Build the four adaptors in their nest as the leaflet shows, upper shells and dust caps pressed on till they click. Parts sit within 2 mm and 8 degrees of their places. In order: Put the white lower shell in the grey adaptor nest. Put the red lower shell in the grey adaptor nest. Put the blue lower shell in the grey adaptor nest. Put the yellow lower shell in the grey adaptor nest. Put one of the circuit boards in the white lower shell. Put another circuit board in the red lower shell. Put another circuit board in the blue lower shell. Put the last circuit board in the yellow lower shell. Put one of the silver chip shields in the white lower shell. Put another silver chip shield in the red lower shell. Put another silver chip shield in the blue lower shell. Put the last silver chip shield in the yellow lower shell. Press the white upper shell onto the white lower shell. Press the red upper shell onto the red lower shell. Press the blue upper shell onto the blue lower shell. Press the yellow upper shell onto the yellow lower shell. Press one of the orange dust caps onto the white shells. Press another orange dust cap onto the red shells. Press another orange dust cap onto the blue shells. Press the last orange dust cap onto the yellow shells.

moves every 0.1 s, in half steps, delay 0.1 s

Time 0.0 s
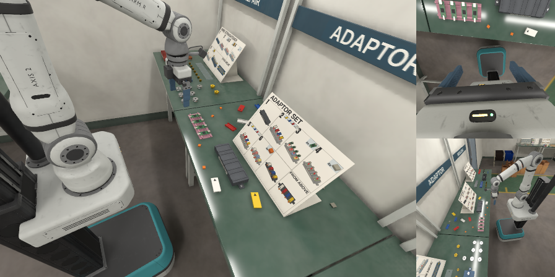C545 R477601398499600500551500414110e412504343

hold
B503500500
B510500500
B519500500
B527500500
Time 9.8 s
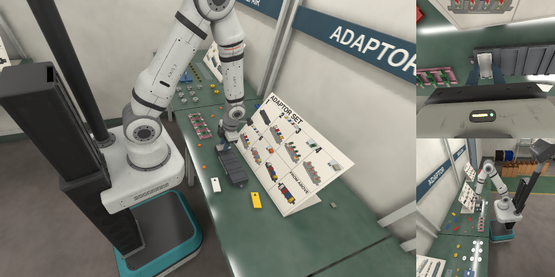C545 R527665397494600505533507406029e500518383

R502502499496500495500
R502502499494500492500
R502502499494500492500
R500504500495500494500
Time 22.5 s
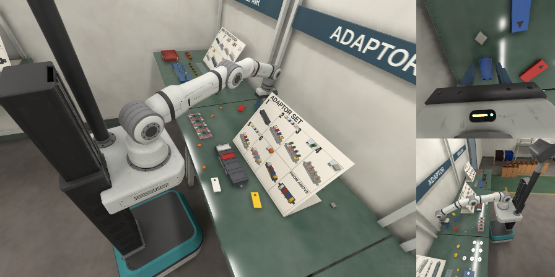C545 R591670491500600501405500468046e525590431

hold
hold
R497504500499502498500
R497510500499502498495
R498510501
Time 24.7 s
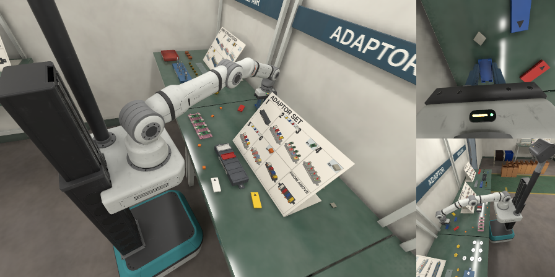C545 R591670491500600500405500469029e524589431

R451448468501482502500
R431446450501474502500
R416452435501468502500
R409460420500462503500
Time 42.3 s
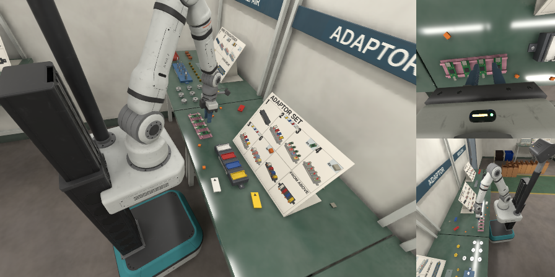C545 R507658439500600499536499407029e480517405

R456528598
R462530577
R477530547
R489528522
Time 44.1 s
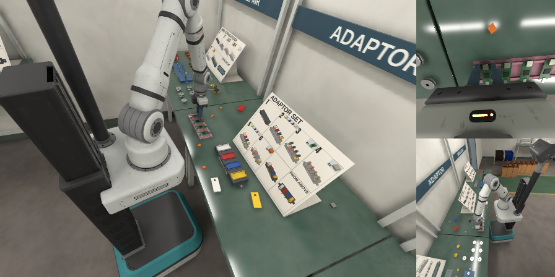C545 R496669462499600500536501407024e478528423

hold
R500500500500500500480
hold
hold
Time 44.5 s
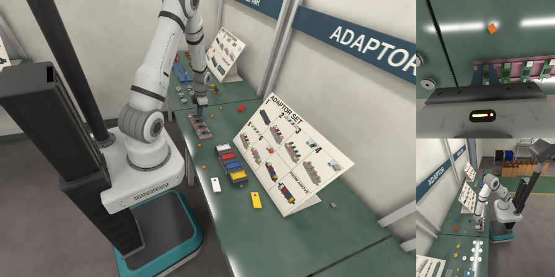C545 R496669462499600500536501407013e478528423

hold
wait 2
R500484497
R505466491
R525452464
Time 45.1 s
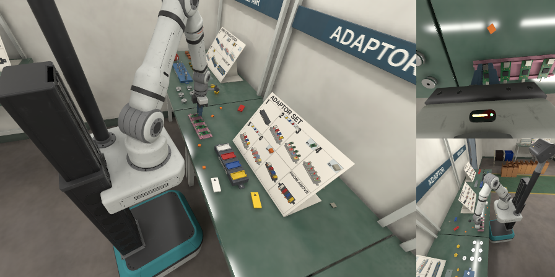C545 R496667462499600500536501407012e478527423

R548448435501500502500
R563454413503502503500
R567466399503502503500
R565476393501502502500
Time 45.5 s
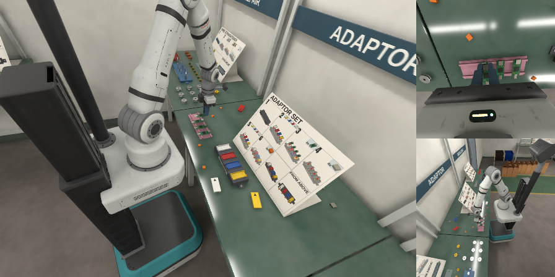C545 R507657447497600502536503407012e480519410

R564482391501502502500
R561486391503502503500
R560492387503502503500
R560502384503502503500
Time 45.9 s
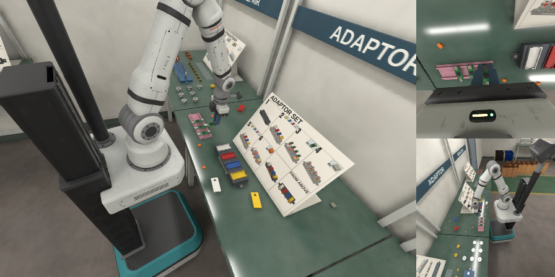C545 R520654425495600505534506406012e485515394

R558510388
R550522403500502503500
R539532424500500503500
R523534455
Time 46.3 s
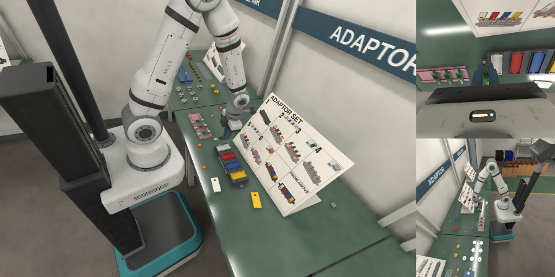C545 R531656403493600507533509406012e493515383

R510530481500500500500
R503520495
R502512499
hold
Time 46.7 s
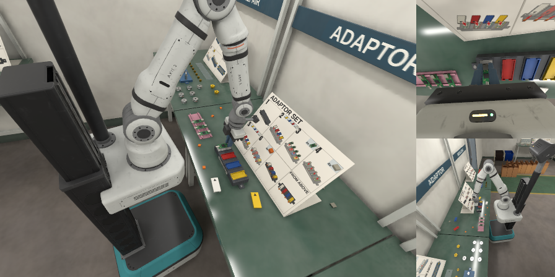C545 R533662399492599507533509406012e500518382

hold
hold
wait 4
R501504502
R501506502500502500500
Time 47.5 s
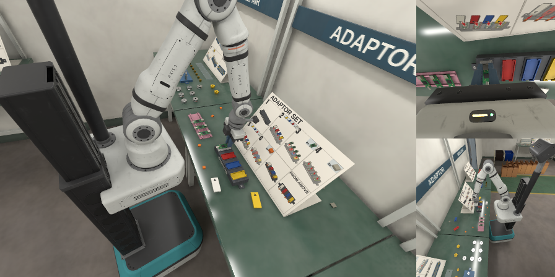C545 R533662399492599507533509406012e501519382

R501506502
R500506500
R503504497499500498500
R505502496
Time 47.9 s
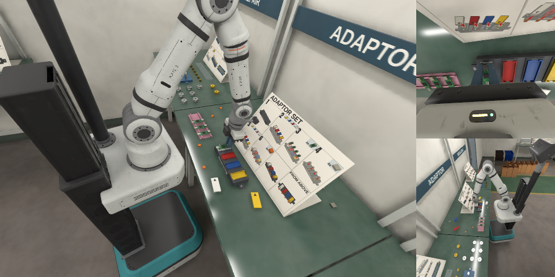C545 R533664399492599507532509406012e502520383

R503502497496500495500
R502504499492500494500
R500502500490500490500
R500502500491500492500
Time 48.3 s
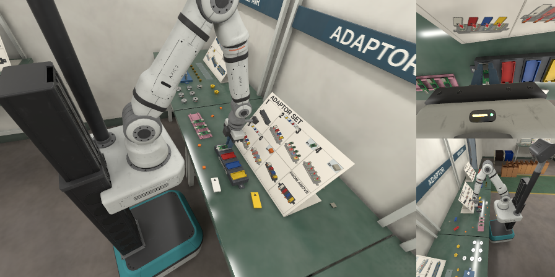C545 R534664398495600504533505406012e502520384

R498502501
R498502501499500498515
R497502500500500500508
hold
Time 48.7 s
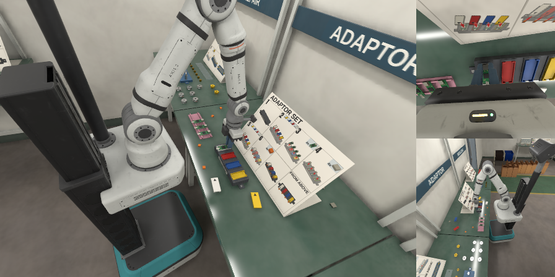C545 R533665399499600500533500406012e501520385

R500502500500500500500
hold
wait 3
R500488500
R497474505500500500509
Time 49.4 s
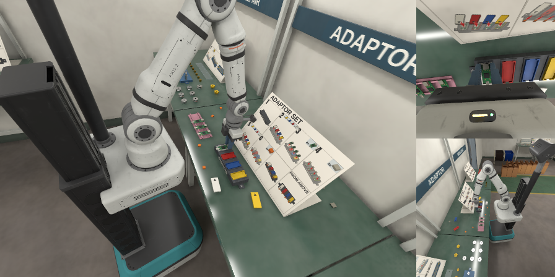C545 R533665399499600500533500406020e501519385

R482460528
R463458556500498500500
R449466580
R442478591500498500500
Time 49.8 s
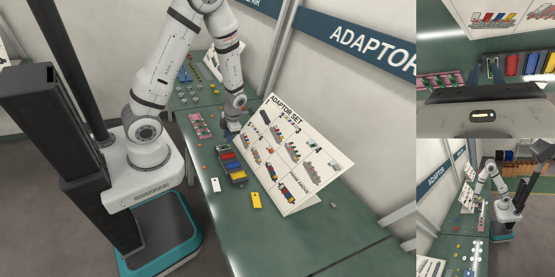C545 R530658404499600500533500406029e492515386

R438488597
R437498600501498502500
R437506600501496502500
R439514599
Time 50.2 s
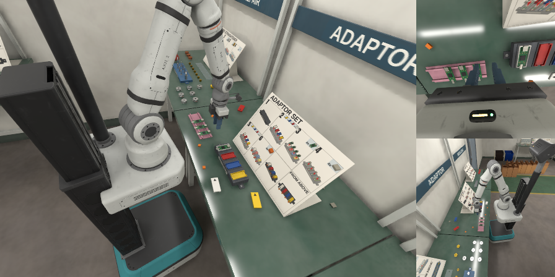C545 R517654424500600499534499406029e484514395

R441522595
R444532587501498502500
R456540569
R470542548
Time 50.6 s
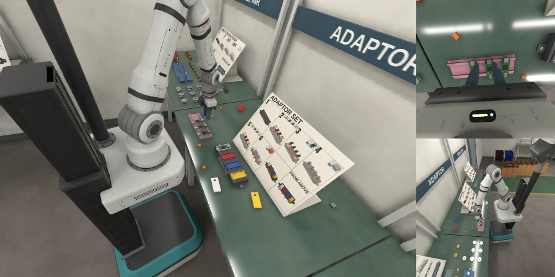C545 R505659444500600499536499407029e480518408

R483536524
R495526509
R500516500
R500508500
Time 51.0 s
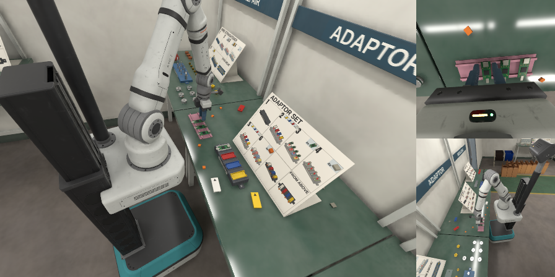C545 R501666451499600499536500407029e480523416

hold
hold
hold
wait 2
R500504500
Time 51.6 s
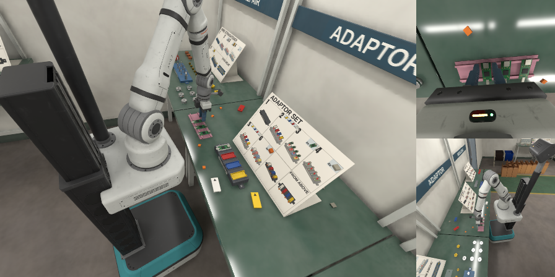C545 R501667451499600500536500407029e481524417

R500510500500500500495
R500510500
R500506500
R500504500502500499505
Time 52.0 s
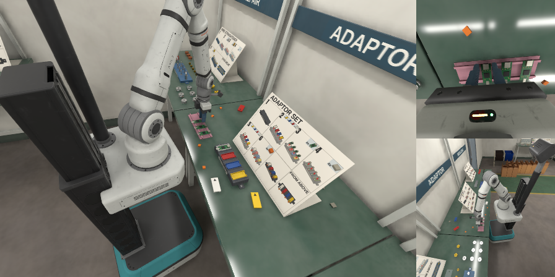C545 R501669451499600500536500407025e482525418

R500502500502500499515
hold
R500498500500500500496
hold
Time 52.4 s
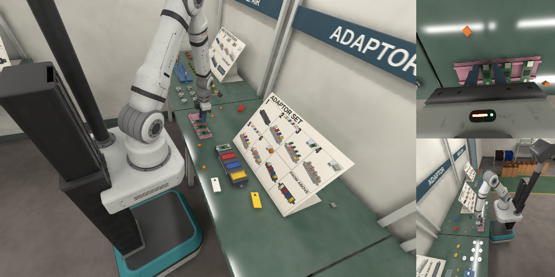C545 R501669451500600500536500407037e482525418

hold
hold
hold
hold
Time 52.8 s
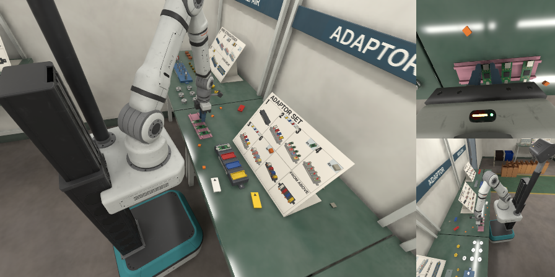C545 R501669451500600500536500407020e482525418

R500500500500500500480
hold
hold
hold
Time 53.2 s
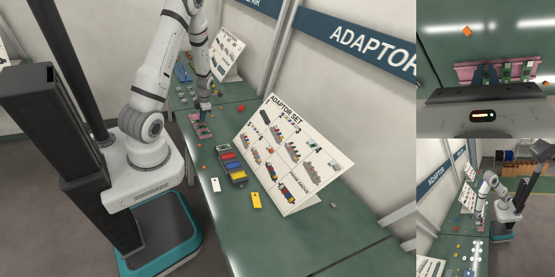C545 R501669451500600500536500407012e482525418

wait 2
R500486497
R504472492
R520456471501500502500
R538452448
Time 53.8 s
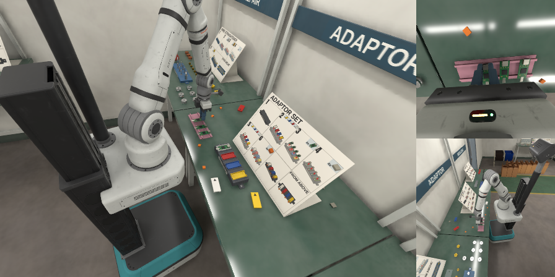C545 R501665450500600500536501407012e481523416

R551456427501502502500
R558464414501502502500
R561472404503502503500
R561478401
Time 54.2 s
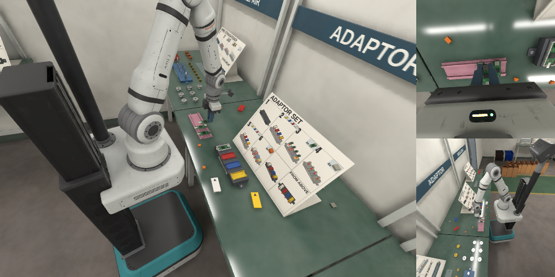C545 R512657434498600502536503407012e483516402

R559484398501502502500
R557488396500502503500
R556494395501502504500
R555500396
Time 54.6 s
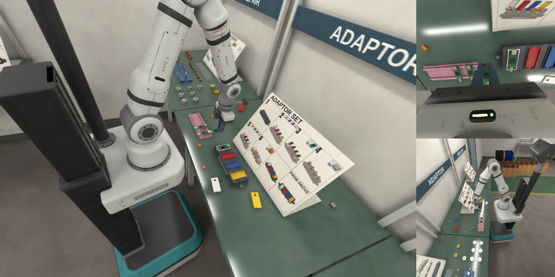C545 R525653412495600505534506406012e487513388

R551510399501502502500
R547518405501502502500
R538528423501500502500
R528534443501500502500
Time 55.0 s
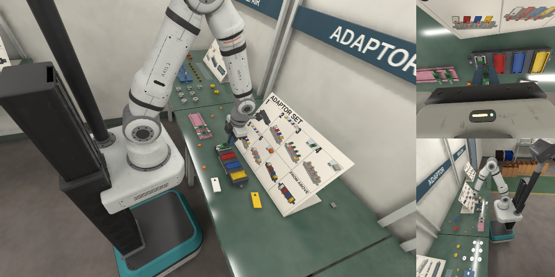C545 R535656392493600507533509406012e494515377

R516532469
R508524488
R502514499
R499508498
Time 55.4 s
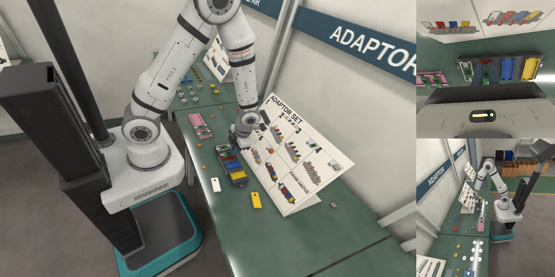C545 R538662386493599507533509406012e502518374

R500504500
hold
hold
hold
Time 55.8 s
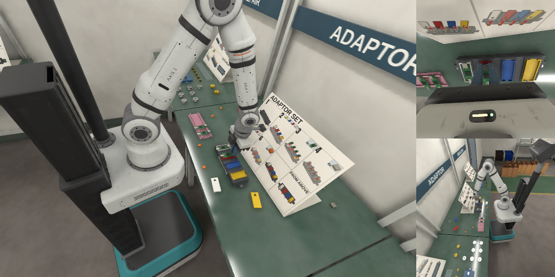C545 R538662386493599507533509406012e503519375

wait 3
R499502498
R499506498498500501500
R500508500
R501506502
R502504499499500498500
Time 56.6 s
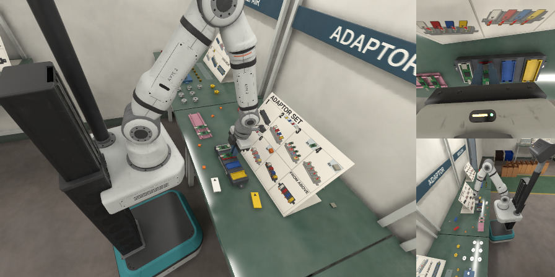C545 R538664386492599506533509406012e504520375

R505502496
R503502497496500495500
R502502499492500494500
R502502499491500492500
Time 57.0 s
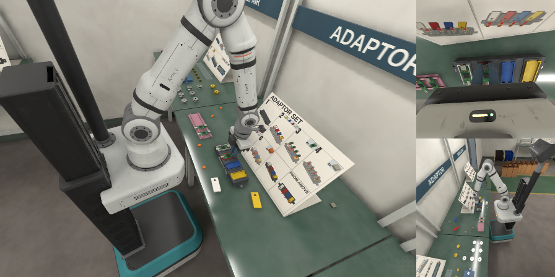C545 R538664386494600504533506406012e504520375

R500504500492500491500
hold
R497502500499500498515
R497502500500500500508
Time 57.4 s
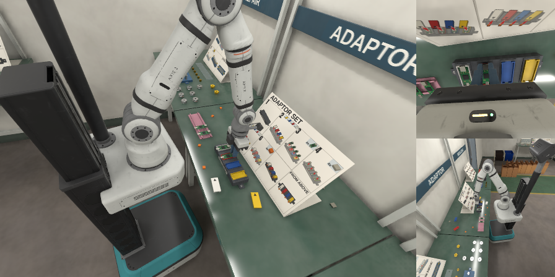C545 R538665386499600500533500406012e503520377

hold
hold
R500502500
hold
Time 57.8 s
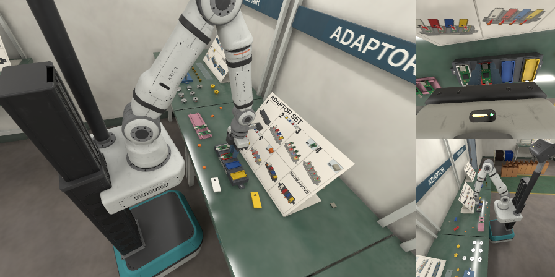C545 R538665386499600500533500406020e503519377

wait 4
R500488503
R496474508500500500509
R483460530
R465456555500498500500
R451466579
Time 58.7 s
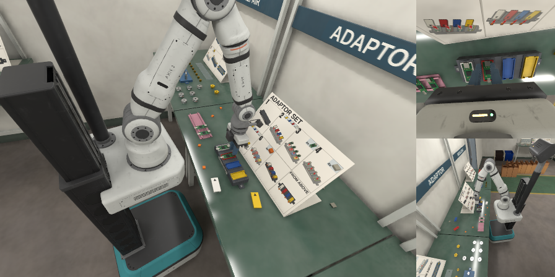C545 R536660388499600500533500406022e498517378

R441480592
R438492597501498502500
R437498600
R437504600501498502500
